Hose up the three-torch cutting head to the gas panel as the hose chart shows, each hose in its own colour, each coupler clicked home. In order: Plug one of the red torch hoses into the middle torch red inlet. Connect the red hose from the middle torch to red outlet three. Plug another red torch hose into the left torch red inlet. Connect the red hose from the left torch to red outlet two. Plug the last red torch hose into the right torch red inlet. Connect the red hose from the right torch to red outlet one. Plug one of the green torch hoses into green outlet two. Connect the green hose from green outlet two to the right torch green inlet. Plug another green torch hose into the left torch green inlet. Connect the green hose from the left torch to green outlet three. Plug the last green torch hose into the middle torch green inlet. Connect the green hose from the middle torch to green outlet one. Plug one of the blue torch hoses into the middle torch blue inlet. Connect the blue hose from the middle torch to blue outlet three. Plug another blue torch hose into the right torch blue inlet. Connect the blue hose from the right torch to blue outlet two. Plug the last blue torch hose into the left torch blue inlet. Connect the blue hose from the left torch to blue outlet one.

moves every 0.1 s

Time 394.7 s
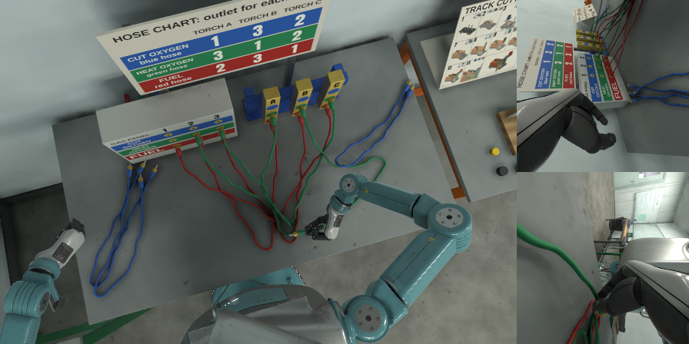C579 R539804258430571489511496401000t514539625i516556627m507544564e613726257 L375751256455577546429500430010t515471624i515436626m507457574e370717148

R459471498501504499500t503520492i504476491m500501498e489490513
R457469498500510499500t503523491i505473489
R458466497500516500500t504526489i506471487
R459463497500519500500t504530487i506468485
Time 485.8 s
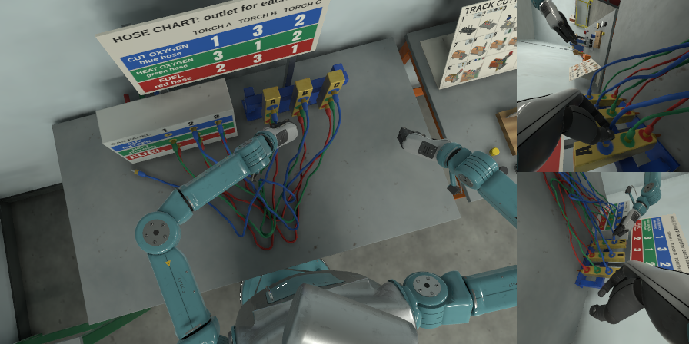C579 R604751323514577563403500523010t515529625i515565625m506544574e665706233 L513762332483579558404500473000t515464626i516447626m506455563e443715252

hold
hold
L502504502505495502500
L505506503509492503500
L504505506508494502500
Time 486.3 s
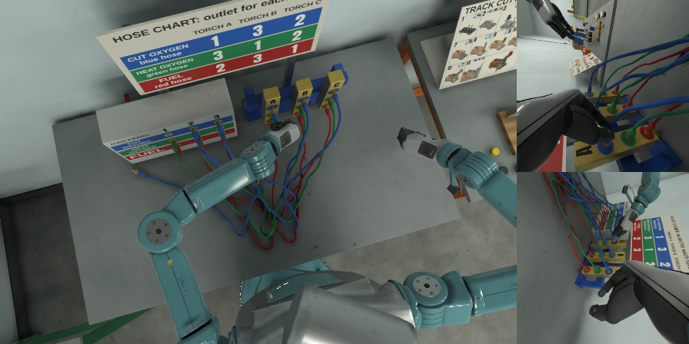C579 R604751323514577563403500523010t515529625i515565625m506544574e665706233 L514763332478575562406500467000t515464626i516447626m506455563e444716253

L499502509
L494500512
L493500513
L494500512
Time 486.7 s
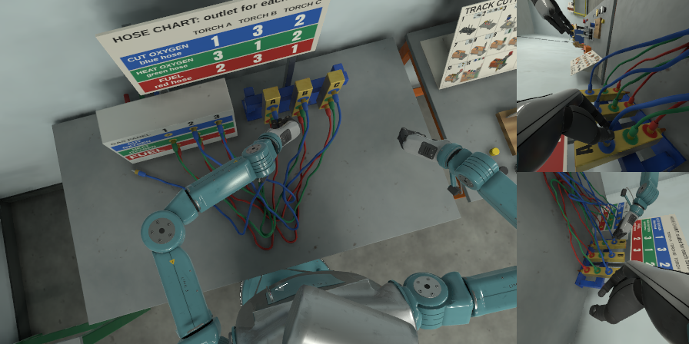C579 R604751322514577563403499523010t515529625i515565625m506544574e665706233 L513763335477574564406501466000t515464626i516447626m506455563e445717254

hold
L498500501
L500500494
L500500495
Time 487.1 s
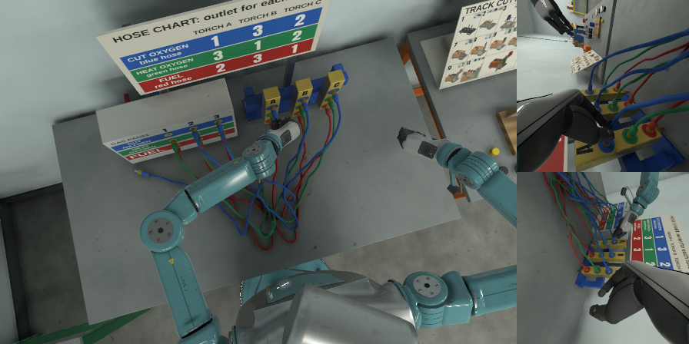C579 R604751323514577563403500523010t515529625i515565625m506544574e665706233 L513764334477573564406500465000t515464626i516447626m506455563e445717253

hold
hold
hold
hold
L501500498
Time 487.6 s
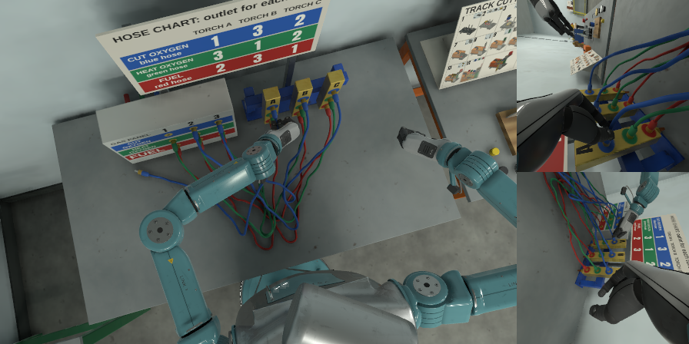C579 R604751323514577563403500523010t515529625i515565625m506544574e665706233 L513764334477573564406500465000t515464626i516447626m506455563e445718253

L502501497
hold
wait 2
L501500498t504466485i506530485m500500501
L501500499t502482492i503513494m500501505
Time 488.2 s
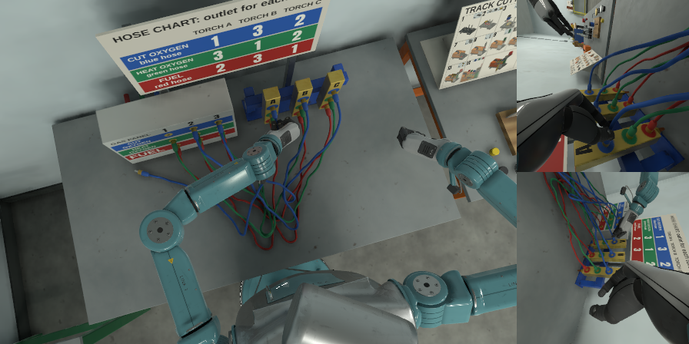C579 R604751323514577563403500523010t515529625i515565625m506544574e665706233 L513764334477573564406500465000t515464626i516447626m506455563e445718253

Lt501500498i500496499m500499507
Lt500507498i498486500m500501509
Lt499508499i497489499m500501508
Lt500508499i498490499m500502505
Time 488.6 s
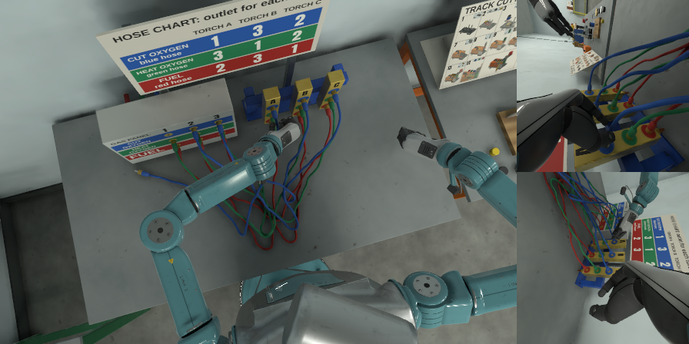C579 R604751323514577563403499523010t515529625i515565625m506544574e665706233 L514764333477573564406501465009t515470624i515436626m506456573e445718253

Lt500503500i499498499m500500502
hold
Lt500499501i500501501
hold
L500499500
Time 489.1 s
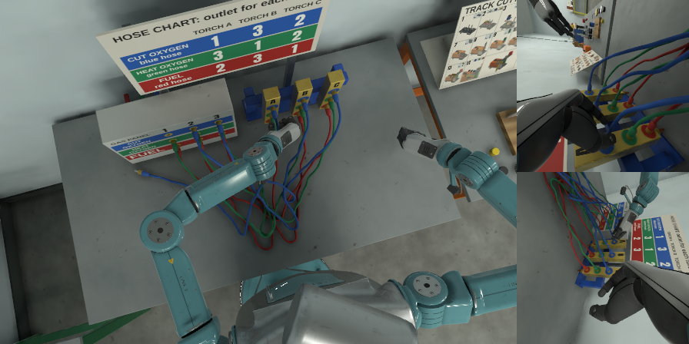C579 R604751323514577563403500523010t515529625i515565625m506544574e665706233 L514764333477573564406500465011t515471624i515435626m506456574e445718253

L501495496e498493499
L501489490
L496481481500498500500
L486476475500495500500
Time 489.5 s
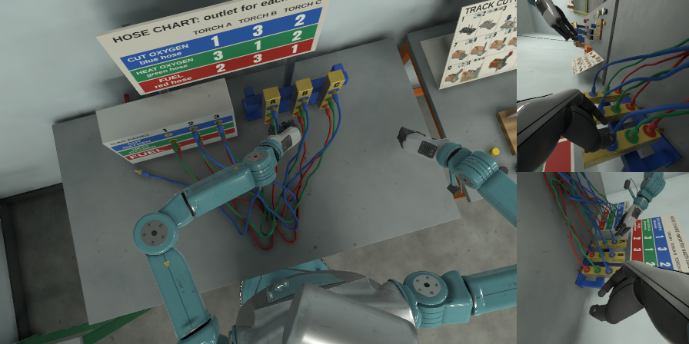C579 R604751323514577563403499523010t515529625i515565625m506544574e665707233 L513759329476573564407501464010t515471625i515435626m506456574e442714252

L466481474500491500500
L448490477500488500500
L438496482500487500500e460497470
L436498485501487500500e462497467
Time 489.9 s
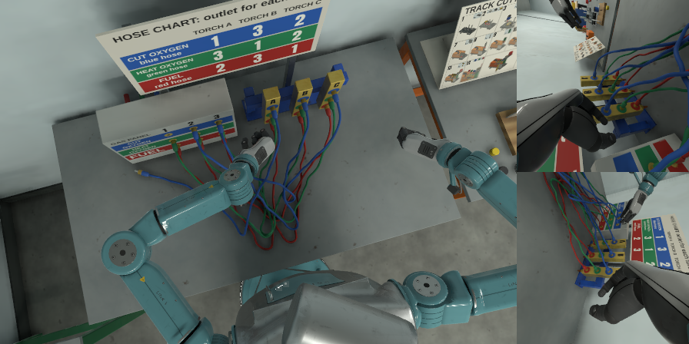C579 R604751323514577563403499522010t515529625i515565625m506544574e665706233 L491754319466573560414501449010t515471625i515435626m506456574e427712242

L437500487501487500500
L437501488500486500500
L437502488500486500500
L436503487500486500500
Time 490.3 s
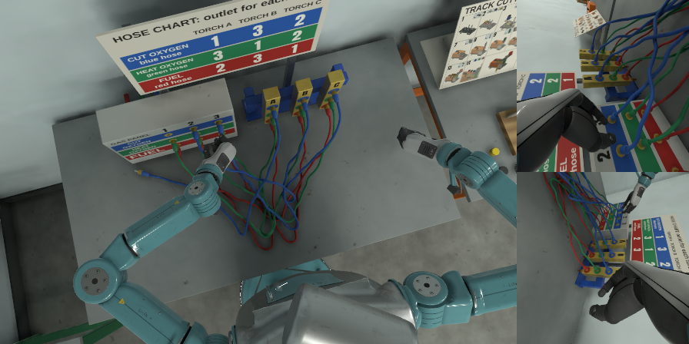C579 R604751323514577563403499522010t515529625i515565625m506544574e665706233 L464754313455572553426502433010t515471625i515435626m506456574e414713227

L437508485500487500500e477504462
L438514485501487500500e480506462
L442524487501487501500
L446534489500486501500
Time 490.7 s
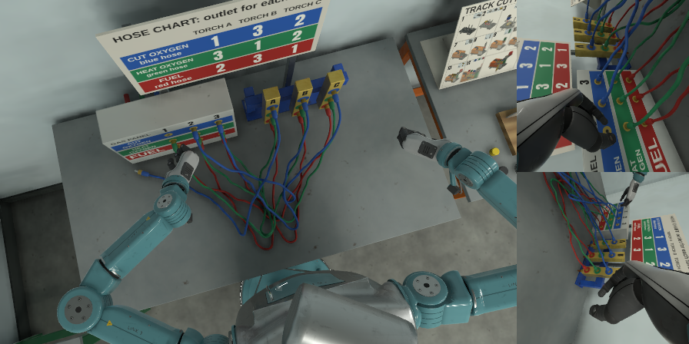C579 R604751323514577563403499522010t515529625i515565625m506544574e665707233 L438762307446572544440503420010t515471625i515435626m506456574e405716212

L452543491500486500500
L458548492501487500500
L462554492501487501500
L465556492501487501500e502521498
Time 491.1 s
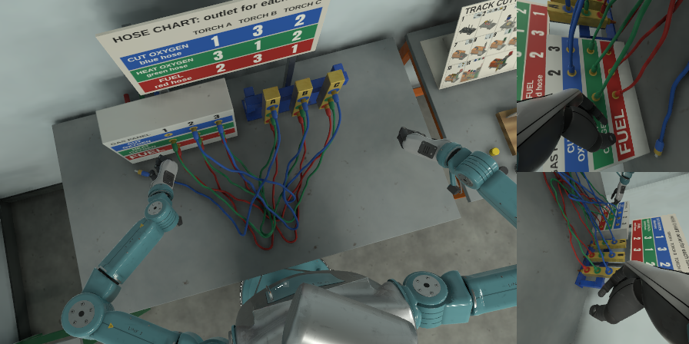C579 R604751323514577563403499523010t515529625i515565625m506544574e665707233 L420783303438571533457504410010t515471625i515435626m506456574e404726206

L474551495501487500500
L485542498501488500500
L494529500500491501500
L499516500500494501500
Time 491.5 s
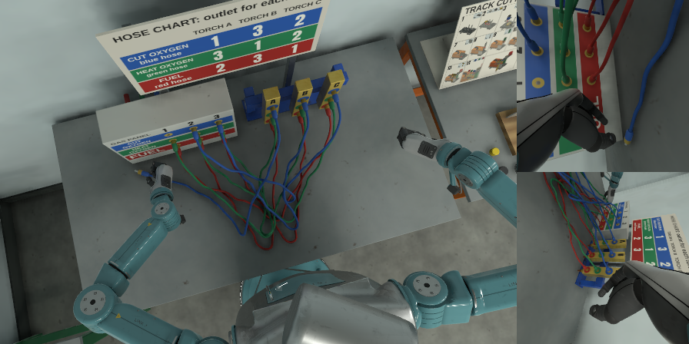C579 R604751323514577563403500523010t515529625i515565625m506544574e665706233 L414798302433571523471504404010t515471625i515435626m506456574e406734209

L500507500
hold
hold
hold
L496508501
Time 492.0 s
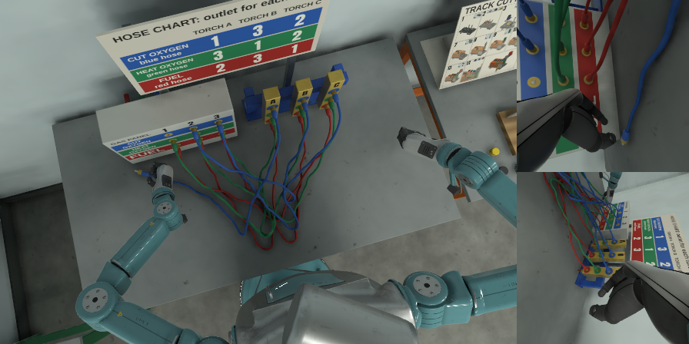C579 R604751323514577563403500523010t515529625i515565625m506544574e665706233 L414799302433571523472504404010t515471625i515435626m506456574e407735210

L493516503
L493523503
L495524502
L498519501
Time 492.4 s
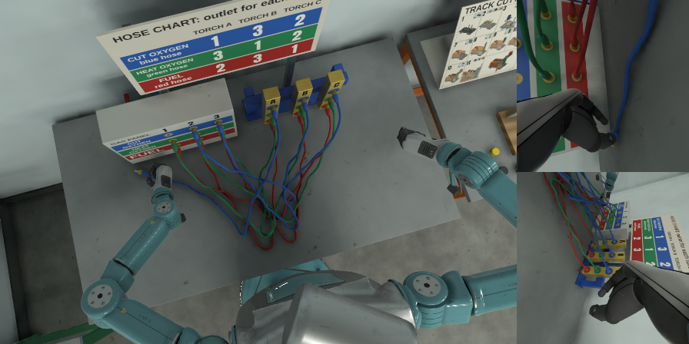C579 R604751323514577563403500523010t515529625i515565625m506544574e665706233 L411808303433571522472504404010t515471625i515435626m506456574e408739211

L499512501
L500506500
hold
hold
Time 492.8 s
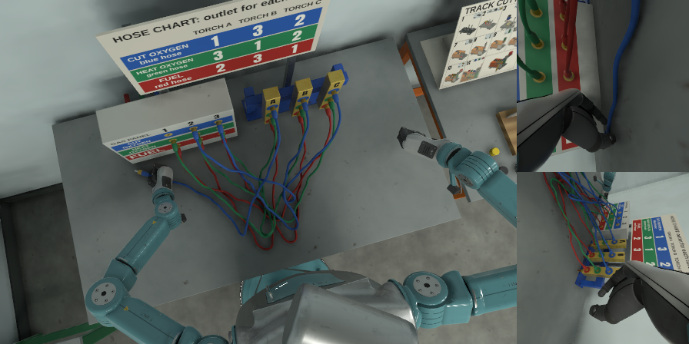C579 R604751323514577563403500523010t515529625i515565625m506544574e665706233 L411811303433571523472504404010t515471625i515435626m506456574e409741212

Lt500497500i500504500
Lt501495500i501506500
Lt501494500i501506500
Lt500495500i501507500
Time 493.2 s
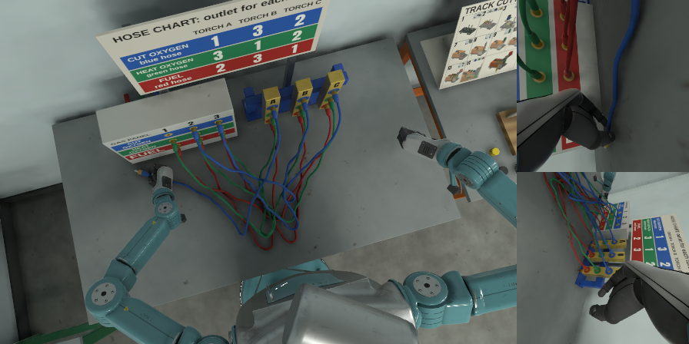C579 R604751323514577563403500523010t515529625i515565625m506544574e665706233 L411811303433571523472504404003t515466625i516441626m506456574e409741212

Lt500495500i500506500
Lt500495500i501507500
Lt500495500i501507499
Lt500493499i501507498
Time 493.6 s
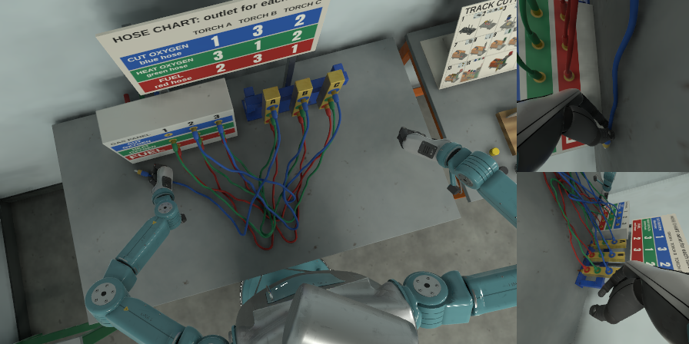C579 R604751323514577563403499523010t515529625i515565625m506544574e665706233 L411811303433571523472504404000t515465626i516446626m506456574e409741212

Lt500491499i500504499
Lt501484495i502515495m500500499
Lt503474489i505527488m500500497
Lt504465482i507536481
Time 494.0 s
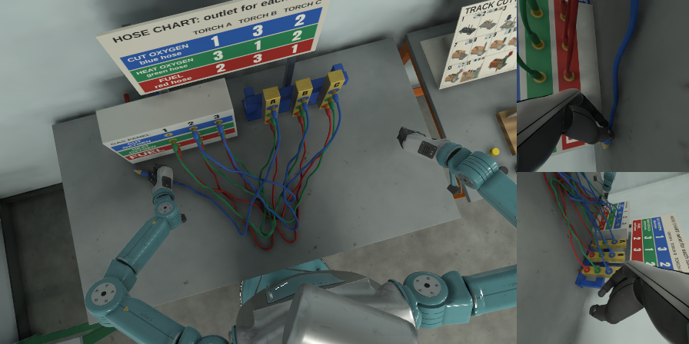C579 R604751323514577563403499523010t515529625i515565625m506544574e665706233 L411811303433571523472504404000t515464626i516446626m506456572e409741212

Lm500500497
Lm500500497
Lm500500497
Lt504464483m500500497
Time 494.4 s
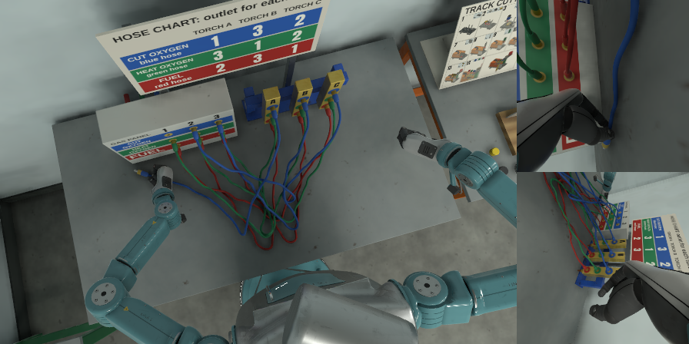C579 R604751323514577563403499523010t515529625i515565625m506544574e665706233 L411811303433571523472504404000t515464626i516447626m506456569e409741212

Lm500500497
L500501501m500500497
Lm500500497
Lm500500497
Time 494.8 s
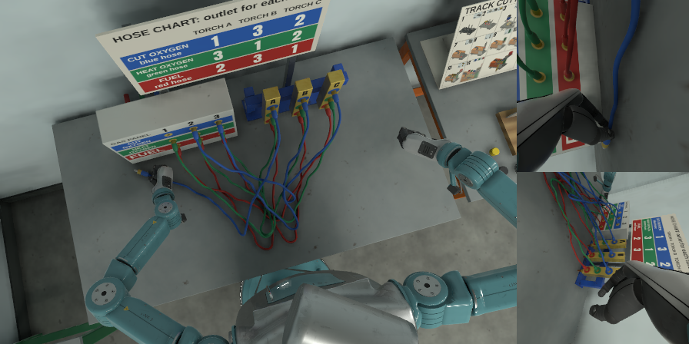C579 R604751323514577563403499523010t515529625i515565625m506544574e665706233 L411811303433571523472504404000t515464626i516447626m506456565e409741212

L499501500
Lm500499498
L499499499
L500494499
L500485498500503499500t503467485i506531484e494488495
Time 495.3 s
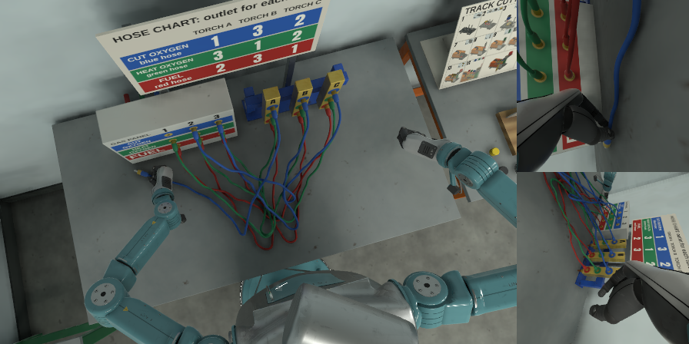C579 R604751323514577563403500523010t515529625i515565625m506544574e665706233 L411810302433571522472504404000t515464626i517447626m506455563e409740211

L501473496500507499500t503472489i505526488m500500499e489480488
L504464493499512499500e487475481
L508459492498516498500t502471488i505527487
L510456491498519498500t503468486i506530485
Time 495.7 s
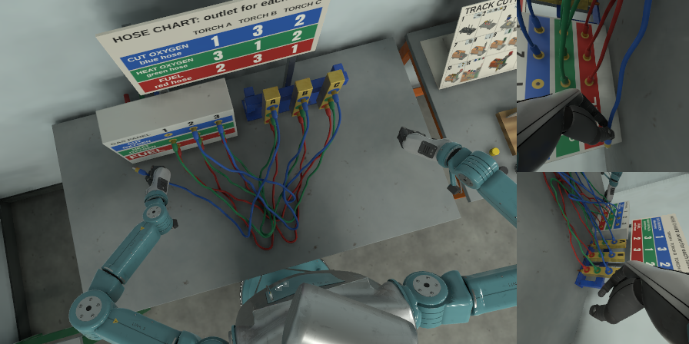C579 R604751323514577563403499523010t515529625i515565625m506544574e665706233 L413796301439572532457504410000t515464626i516446626m506455562e404731204

L512455489498519498500t504466484i507533483
L516455488497519498500t504464483i507534482
L521456489497519498500
L525460493497520498500
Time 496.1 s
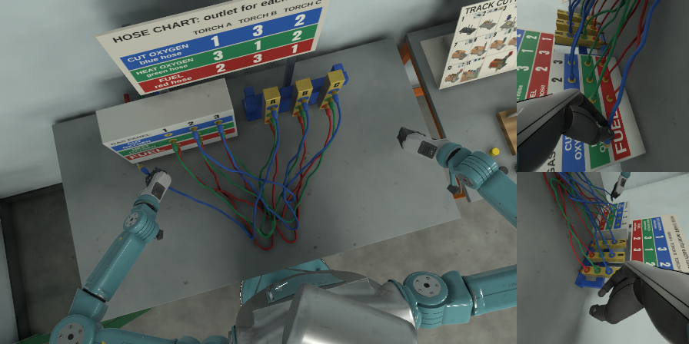C579 R604751323514577563403499523010t515529625i515565625m506544574e665706233 L420778296451575545434502425000t515463626i516446626m506455562e401720194

L527466497497520498500
L530470499497519499500
L535471499497519499500e501482508
L533477504497519499500
